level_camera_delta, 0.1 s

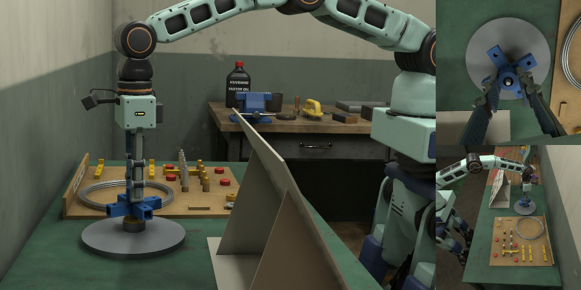R -149 294 956, 0 100 0, -34 0 94, 30. Base. Camera 1249, 1 21 98, 100 -4 0

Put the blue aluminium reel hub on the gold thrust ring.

R500504500500500500490 B500500500
